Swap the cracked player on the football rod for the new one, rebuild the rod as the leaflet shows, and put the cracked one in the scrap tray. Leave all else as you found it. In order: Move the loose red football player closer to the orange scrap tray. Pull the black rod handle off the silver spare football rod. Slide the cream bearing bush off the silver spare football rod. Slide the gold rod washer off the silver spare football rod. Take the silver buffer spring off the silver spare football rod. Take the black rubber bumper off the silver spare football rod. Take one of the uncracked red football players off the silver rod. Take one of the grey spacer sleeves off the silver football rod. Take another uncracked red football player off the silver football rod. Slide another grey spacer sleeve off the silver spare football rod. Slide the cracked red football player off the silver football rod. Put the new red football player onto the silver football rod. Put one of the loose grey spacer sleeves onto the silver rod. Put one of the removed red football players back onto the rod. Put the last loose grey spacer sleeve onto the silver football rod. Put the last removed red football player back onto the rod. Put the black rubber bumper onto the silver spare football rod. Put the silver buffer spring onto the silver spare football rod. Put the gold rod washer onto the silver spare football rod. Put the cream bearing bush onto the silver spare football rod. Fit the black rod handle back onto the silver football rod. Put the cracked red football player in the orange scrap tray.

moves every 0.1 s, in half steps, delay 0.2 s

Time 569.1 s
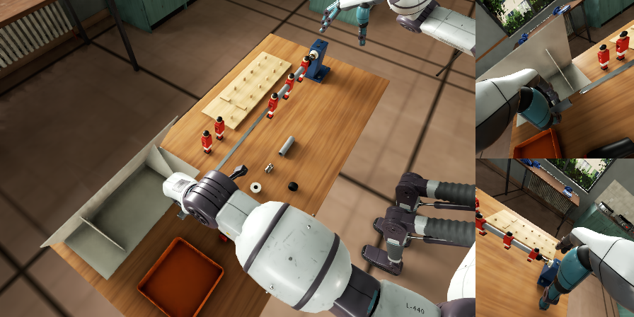C557 R591639467500600499417500556119t521486652i530630654m506630655e681649518 L467673321501600500583500444016t522461653i533425654m509425654e583620245

L612506516
L625508526502500501500
L629510534
L628510546
L626510556
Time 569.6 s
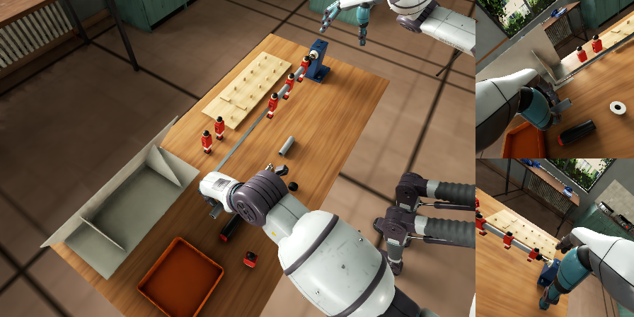C557 R591639467500600499417500556119t521486652i530630654m506630655e681650518 L492674324498600501583502444016t522461653i533425654m509425654e595629232

L621510565501500498500
L615508573
L609508584
L601508592
L597508598
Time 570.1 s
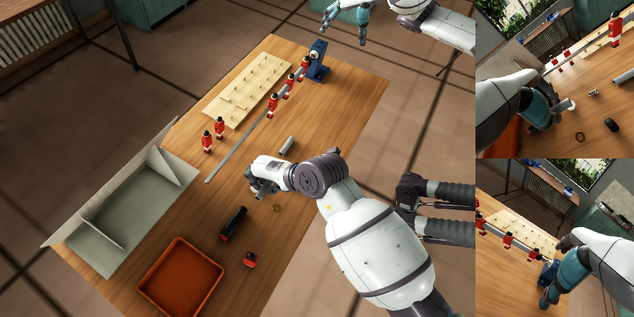C557 R591639467500600499417500556119t521486652i530630654m506630655e681650518 L523676340498600501583503444016t522461653i533425654m509425654e604636226

L591508601500502500500
L584514598
Re500502500 L574522590e443460551
L560538571503500499500
L547552555
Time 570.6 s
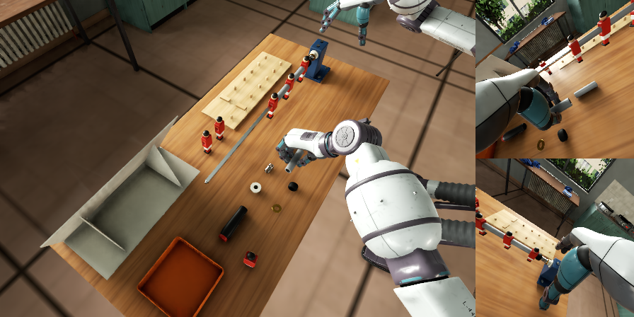C557 R591639467500600500417500556119t521486652i530630654m506630655e681649518 L547679364497600501583503444016t522461653i533425654m509425654e594627234

L529556535
L518556520
L509554510500500500500
L505548504
L500542500
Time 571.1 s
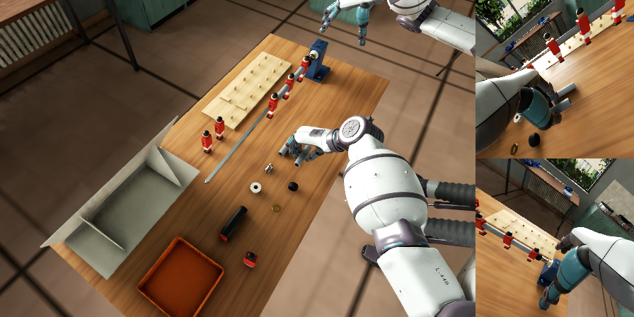C557 R591639467500600500417500556119t521486652i530630654m506630655e681650518 L556692375498600502583503444016t522461653i533425654m509425654e584623243

L498532499
L500518500
hold
hold
hold
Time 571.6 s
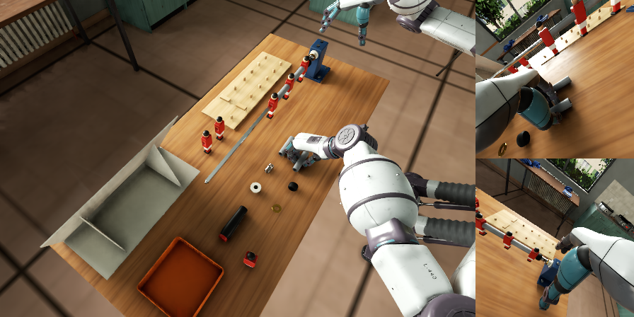C557 R591639467500600500417500556119t521486652i530630654m506630655e681650518 L556700375498600502583503444016t522461653i533425654m509425654e582624245

Lt500489497i499506498m499505498
L498502499t500499500i500501500m500501500
Lt500501500i500499500m500499500
L500504500
Li500499500m500499500
Lt500501500i500499500m500499500
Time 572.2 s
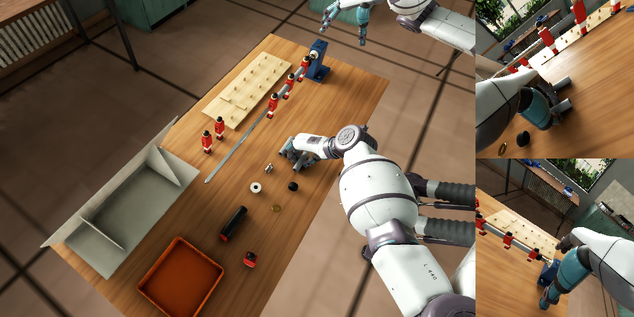C557 R591639467500600499417500556119t521486652i530630654m506630655e681650518 L556700375498600502583503444019t521463653i534424655m509424654e582624245

L500492500t500505500i500494500m500495500
L500474500t500507500i500492499m500492499
L502444501i500494500m500494500
L500420504t500502500i500498500
L492404516t500499500e495478507
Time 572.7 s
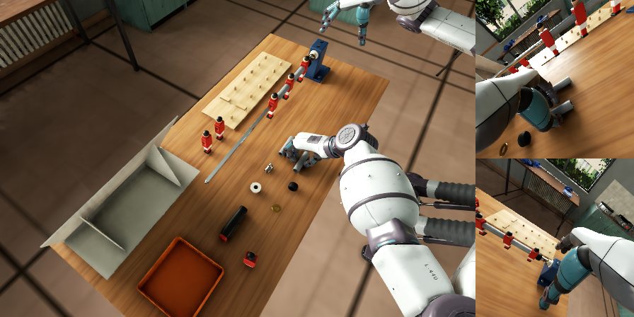C557 R591639467500600499417500556119t521486652i530630654m506630655e681650518 L556698375498600502583503444029t521467653i534418654m509418654e583623245

L480402533m500501500e479466531
L468406554499500497500e464446553
L456408573e455436570
L449412585e452434584
L447418591498500499500
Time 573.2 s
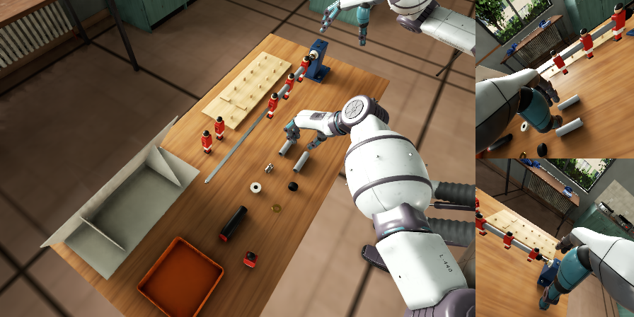C557 R591639467500600500417500556119t521486652i530630654m506630655e681650518 L553676381498600502583503444032t521468653i534416654m509416654e580616250

L443424596498500499500
L443434596
L448452589500500500500e469458589
L453468576e474474576
L465494555500500500500
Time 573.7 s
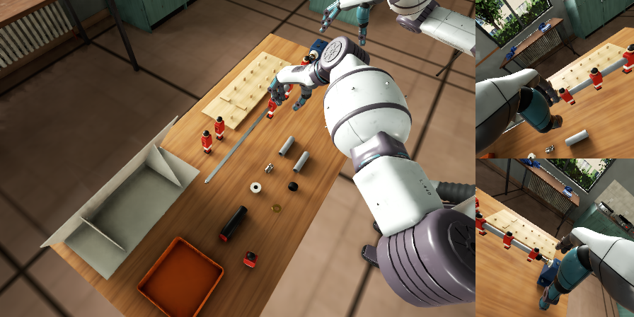C557 R591639467500600500417500556119t521486652i530630654m506630655e681650518 L539656405500600500583500444032t521468653i534416654m509416654e569598274

L476516534
L488546515502500501500
L494564504
L498574499
L500572500e490532503
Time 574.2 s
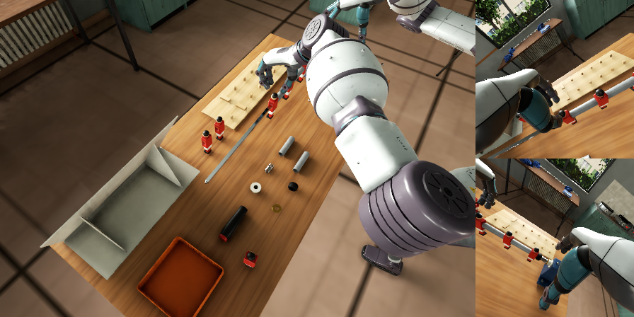C557 R591639467500600500417500556119t521486652i530630654m506630655e681650518 L531655418500600499583499444032t521468653i534416654m509416654e564595287

L500558500
L500542500
L500520500
hold
hold
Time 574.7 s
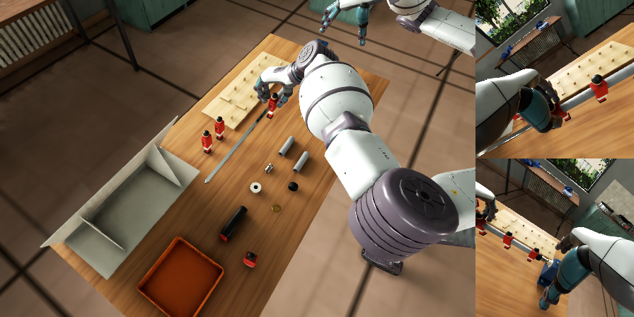C557 R591639467500600499417500556119t521486652i530630654m506630655e681650518 L531671418500600500583500444032t521468653i534416654m509416654e562601288

hold
Li500501500m500501500
Lt500496500i500504500m500505500
hold
Li500504500m500505500
Lt500497500i500504500m500505500
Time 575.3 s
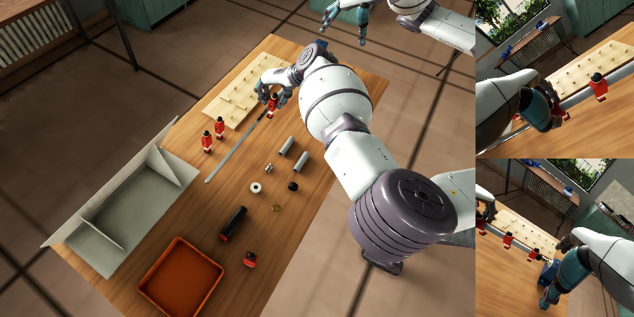C557 R591639467500600499417500556119t521486652i530630654m506630655e681650518 L531672418500600500583500444025t521465653i534419654m509420654e562601288

Lt500497500i500504500m500505500
Lt500502500i500504500m500499500
Lt500497500i500501500m500502499
Lt501487497i499504498m499506497
Lt502478494i499508497m499511496
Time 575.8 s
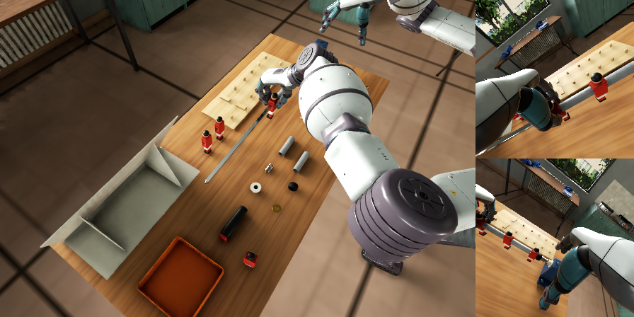C557 R591639467500600499417500556119t521486652i530630654m506630655e681650518 L531672418500600500583500444022t521465653i534423655m509422655e562601288

Lt502477493i498510497m499511496
Li499511497m499512496
hold
Lt502478493
Li498510497
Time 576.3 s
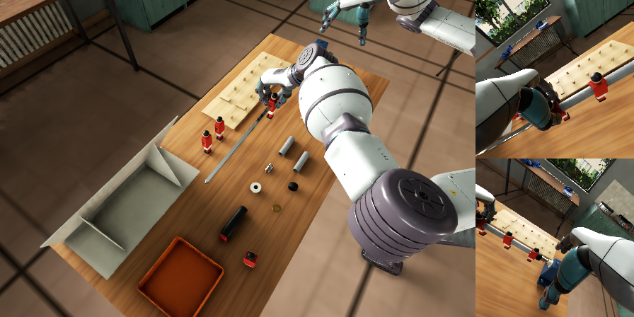C557 R591639467500600499417500556119t521486652i530630654m506630655e681650518 L531672418500600500583500444018t521462653i534423654m509424655e562601288

L499500497
L492500488
L482500474
L465500447
L448500424e520526433
L438500407e526530422
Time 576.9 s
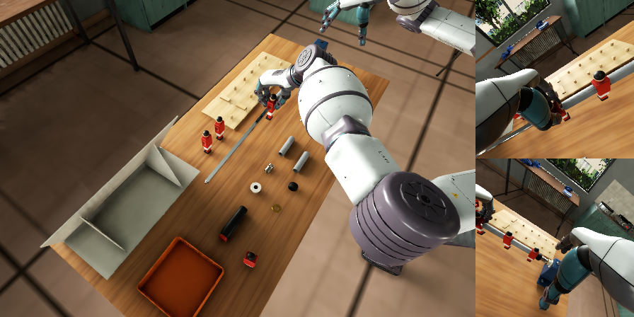C557 R591639467500600499417500556119t521486652i530630654m506630655e681650518 L529672415500600500583500444018t521462653i533423654m509424655e563602286

L434500401e529528426
L433500398e531530426
L433500398
L433500398
L431500397
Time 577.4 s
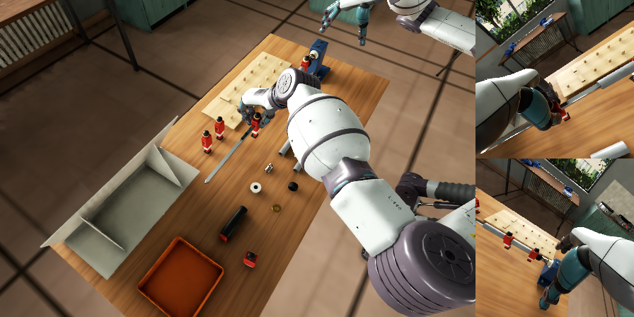C557 R591639467500600499417500556119t521486652i530630654m506630655e681650518 L514672393500600500583500444018t521462653i533423654m509424655e569609267

L432498400
L433500398e529528453
L433500398e527526459
L433500398e521524468
L434498401
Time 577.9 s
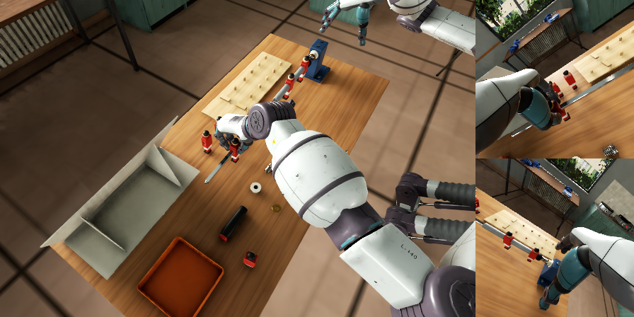C557 R591639467499600499417500556119t521486652i530630654m506630655e681650518 L496672367500600500583500444018t521462653i533423654m509424655e577615253

L436498401
L441498410
L446498419
L453498428
L460498433
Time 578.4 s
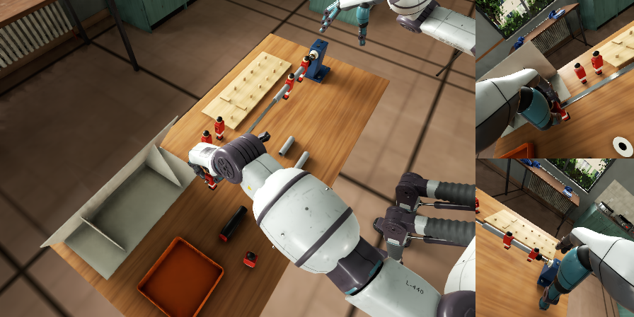C557 R591639467500600499417500556119t521486652i530630654m506630655e681650518 L479672342501600500583500444018t521462653i533423654m509424655e582619247

L478498442
L500500451
L541498462
L575498469
L605496468
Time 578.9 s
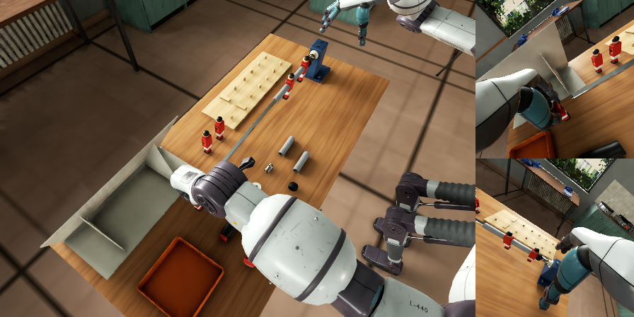C557 R591639467500600499417500556119t521486652i530630654m506630655e681650518 L472672326501600500583500444018t521462653i533423654m509424655e584621244

L623498467
L632498466
L632498466e591566437
L627500468
L615506470
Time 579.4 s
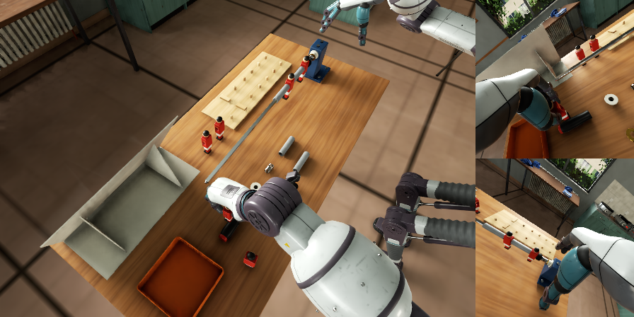C557 R591639467500600499417500556119t521486652i530630654m506630655e681650518 L498672317499600500583501444018t521462653i533423654m509424655e603634227

L590518480
L562536486
L533548492
L515550495
L504544500
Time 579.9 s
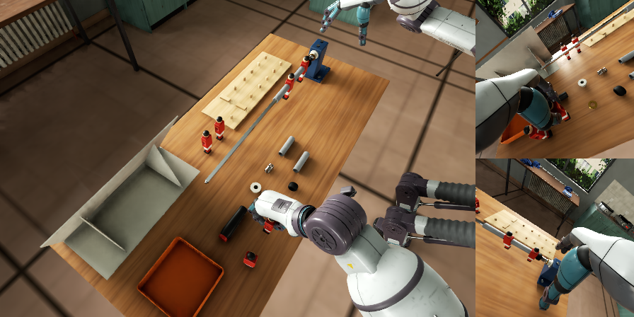C557 R591639467499600499417500556119t521486652i530630654m506630655e681650518 L523675311499600500583501444018t521462653i533423654m509424655e622648217

L502534501
L502518501t501479493m500512494
L500506500
hold
L500500500
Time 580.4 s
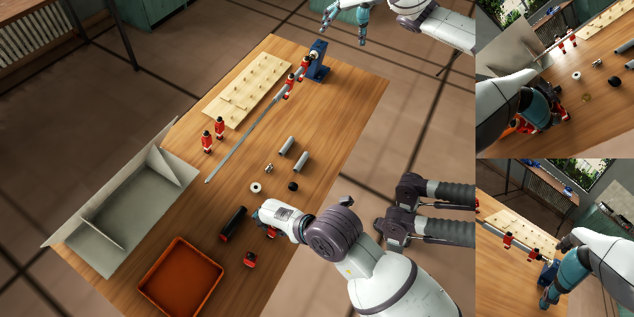C557 R591639467500600499417500556119t521486652i530630654m506630655e681650518 L525685310500600500583500444018t521462653i533423654m509424655e626650215

Lt501483495i499508497m499509496
Lt500494499i500503499m500503499
L500502500t500501500i500499500m500499500
hold
L500504500i500499500m500499500
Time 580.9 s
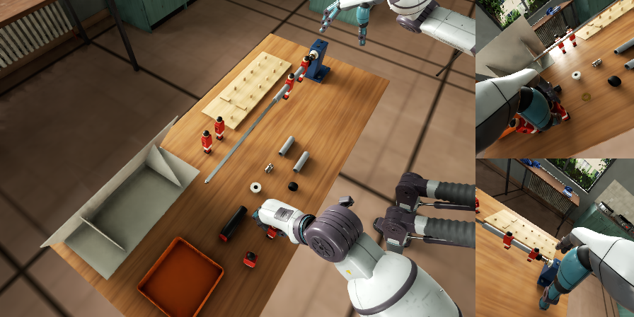C557 R591639467500600499417500556119t521486652i530630654m506630655e681650518 L525685310500600500583500444019t521463653i534423654m510424654e626650215

Lt500500499i500499500m500499500
Lt500502500i500497500m500497500
L500490500t500507500i500493500m500491500
L500472500t500510500i500490500m499489500e496492500
L500444500t500511500i500489500m499489500e491486501
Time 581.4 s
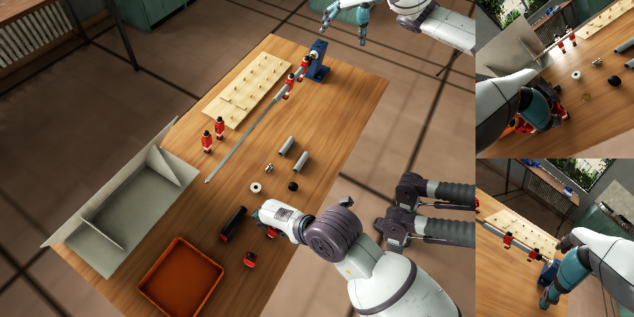C557 R591639467500600499417500556119t521486652i530630654m506630655e681650518 L525685310500600500583500444024t521465653i534421654m510421655e626650215

L500424500t500511500i500489500m499490500
L500418500500502500500t500511500i500489500m500490500
L498426499500506500500t501506500
L492450493500518500500
L488470487500530500500
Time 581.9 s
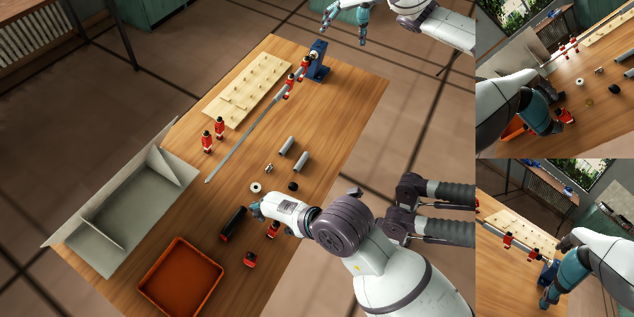C557 R591639467500600499417500556119t521486652i530630654m506630655e681650518 L525671310500600500583500444057t521481653i534404654m509404655e623648216

L484492481500540500500
L481500477500550500500
L477504476500554500500
L477504476500554500500
L477504476500554500500
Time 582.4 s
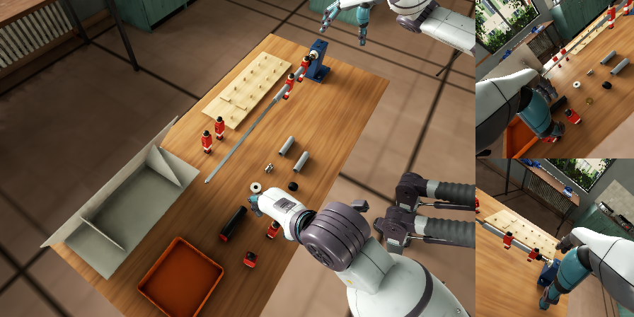C557 R591639467500600499417500556119t521486652i530630654m506630655e681650518 L522664306500600500563500423063t522484653i534401654m509401655e619647218

L479504477500556500500
L479504477498556499500
L479504477498554499500
L479504477498554499500
L477504476500554500500
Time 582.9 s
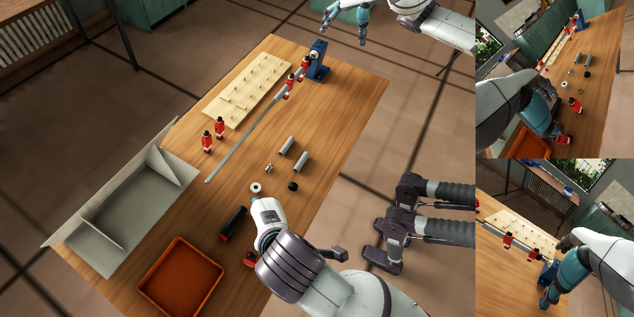C557 R591639467500600500417500556119t521486652i530630654m506630655e681650518 L517665300500600500519501402063t522484653i534401654m509400655e611642222

L477504476498554499500
L479506477498554499500
L480504479497554501500
L480504479497550501500
L484504485496538499500
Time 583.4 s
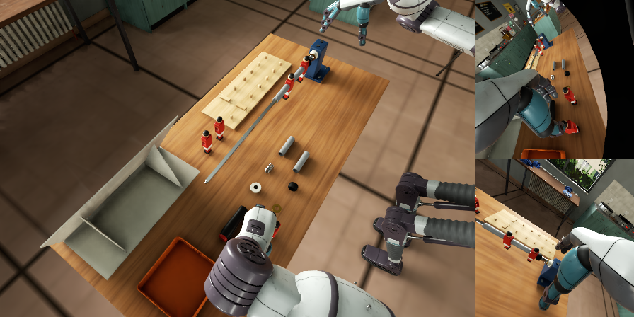C557 R591639467500600500417500556119t521486652i530630654m506630655e681650518 L511666294500600501471501404063t522484653i534401654m509400655e600632229

L491504490496524499500
L496502494496512499500
hold
L500500500
hold
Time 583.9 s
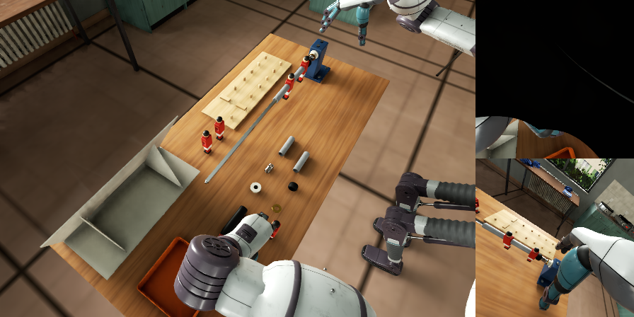C557 R591639467500600500417500556119t521486652i530630654m506630655e681650518 L508667290500600501444501417063t522484653i534401654m509400655e592625235

L500500500499498502500t500497500i500502500m500502500
L501500498499492502500t500494500i500505500m500505500
L500502494500482500500m500505500
L500506489500474500500t500496500i500505500m500505500
L501512487500470500500t500497500i500505500m500505500
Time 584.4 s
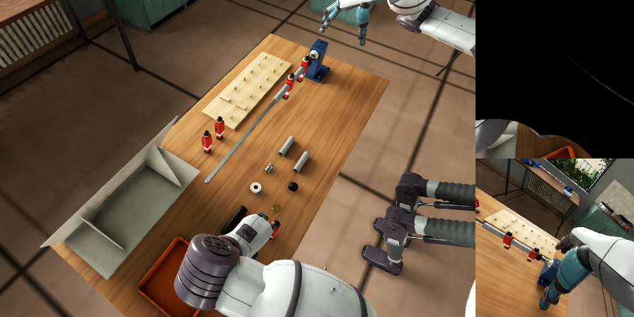C557 R591639467500600499417500556119t521486652i530630654m506630655e681650518 L508667290500600500446500416058t522481653i534403654m509403655e592625235

L501530492500476500500t500497500i500505500m500505500
L500548496502488501500t499497500i500505500m500505500
L499562497502496501500t499497500i500504500m500505500
L500564500t500497500i500504500m500505500
L500556500t500496500i500504500m500505500
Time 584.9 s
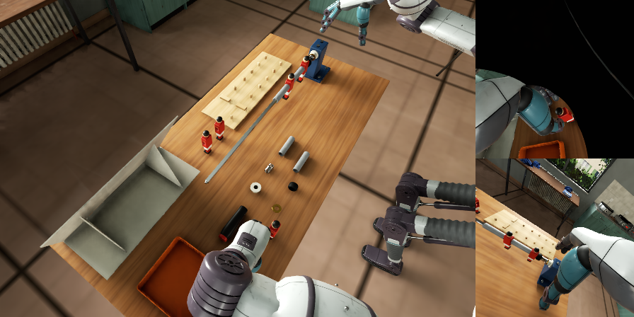C557 R591639467500600499417500556119t521486652i530630654m506630655e681650518 L508673288500600499463499407044t522476653i534411654m509411655e597630231

L500540500t500496500i500504500m500505500
L500522500t500496500i500504500m500506500
Lt500496500i500504500m500506500
Lt500496500i500504500m500506500
Lt500496500i500504500m500506500
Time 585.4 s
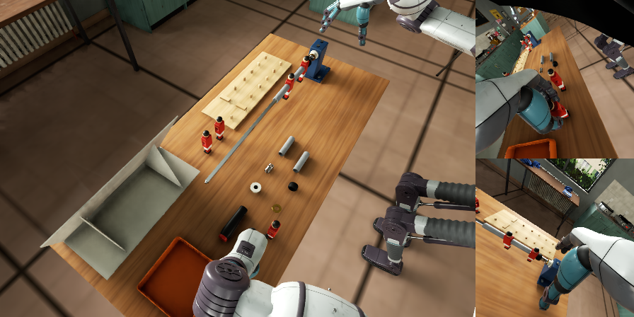C557 R591639467500600499417500556119t521486652i530630654m506630655e681650518 L508685288500600500464500407032t521470653i534417654m509419655e598632230

Lt500496500i500505500m500506500
Lt500501500i500505500m500500499
Li500505500
Li500505500
Lt500497500i500500499m500501500
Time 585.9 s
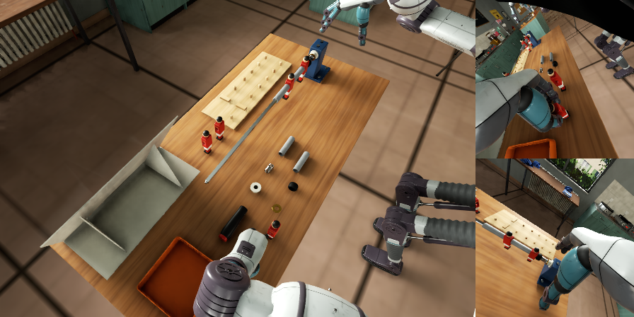C557 R591639467500600499417500556119t521486652i530630654m506630655e681650518 L508685288500600500463500407022t522468653i534424655m509425655e598632230

Lt501488498i499503499m500505499
Lt502479495i499506498m499509497
Lt502476493i498511496m499511495
L500498500m499511495
L500486500t501477494i498513496m499512495
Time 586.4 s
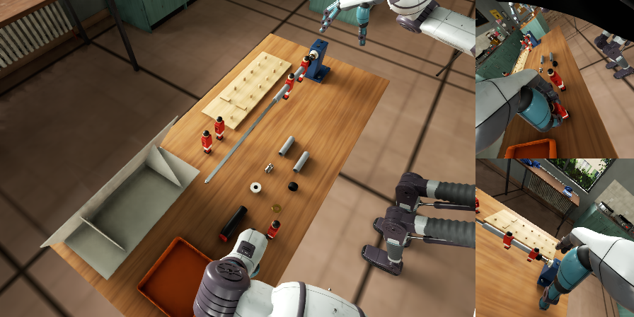C557 R591639467500600499417500556119t521486652i530630654m506630655e681650518 L508685288500600500463500407019t522465653i534426655m509425655e598632230

L499470502
L499450504500498500500
L493440506500494500500
L483446515500484500500
L473460526498472499500
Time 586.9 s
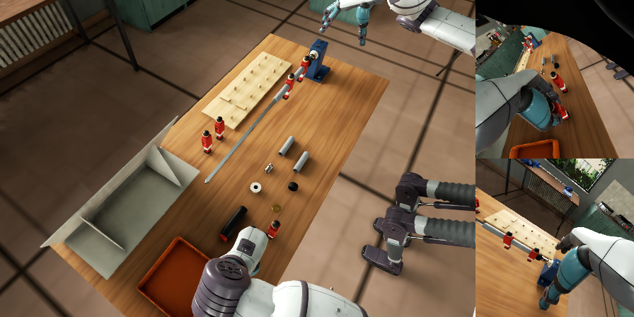C557 R591639467500600499417500556119t521486652i530630654m506630655e681650518 L508679288500600500464500407018t522465653i534426655m509426655e598631230

L459480540498460499500
L446492550500450500500
L439500556502444501500
L439502557502442501500
L439504557501440503500e487496510
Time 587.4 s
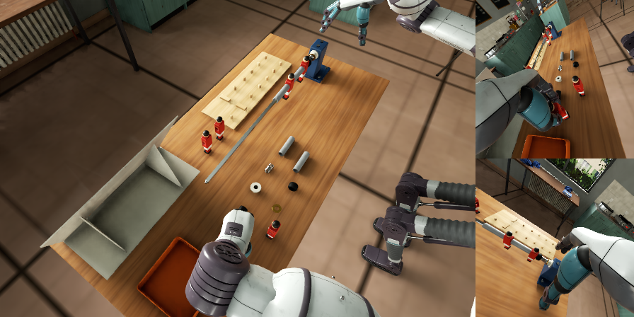C557 R591639467500600500417500556119t521486652i530630654m506630655e681650518 L500671296500600499491499400018t522465653i534426655m509426655e595628232

Re498504499 L439502557501440503500e487496512
L439504556501440503500e481492514
L439502557501442503500e479486520
L439502557500442504500
L441502556500442504500
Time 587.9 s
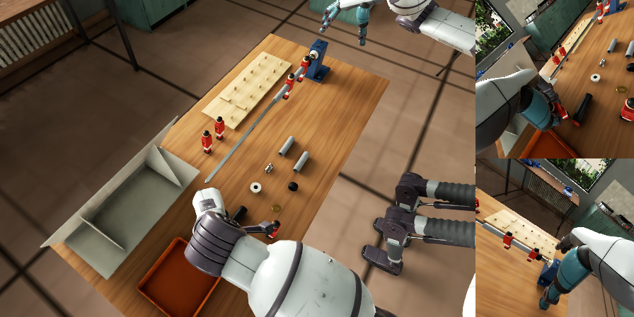C557 R591639467499600500417500556119t521486652i530630654m506630655e681650518 L484671311502600499542499409018t521465653i534426655m509426655e591624237

L448502555501448503500
L460504551499456502500
L483504549499470502500
L505502547499484504500
L516500541
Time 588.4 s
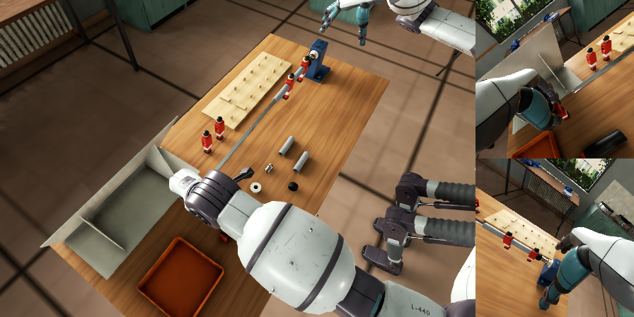C557 R591639467500600500417500556119t521486652i530630654m506630655e681650518 L470672325502600500578499438018t521465653i534426655m509426655e583618245

L518500531499498502500
L512500518
hold
L500500500502500501500
hold
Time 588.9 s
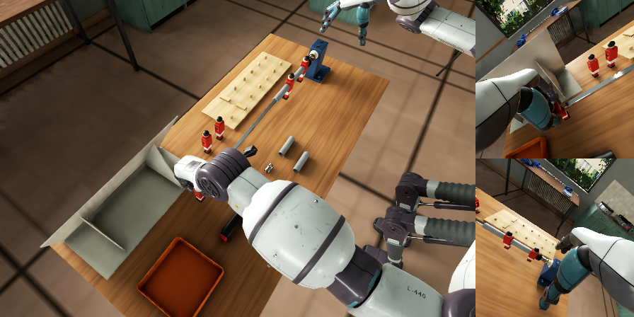C557 R591639467500600499417500556119t521486652i530630654m506630655e681650518 L473672334500600499583499444018t521465653i534426655m509426655e582616247

hold
L502500501
L504500501
L507500505
L508500507
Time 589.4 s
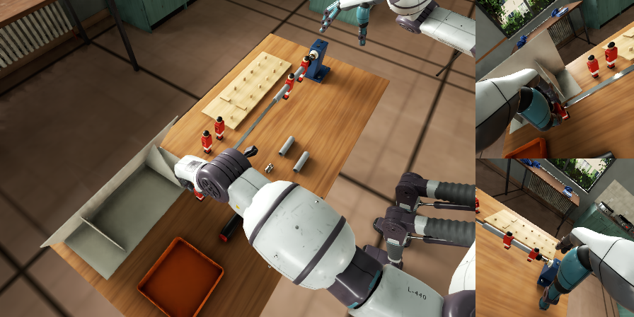C557 R591639467500600499417500556119t521486652i530630654m506630655e681650518 L473672334500600500583500444018t521465653i534426655m509426655e582617247

L507500509
L507500509
L507500509
L507500509
L508500512
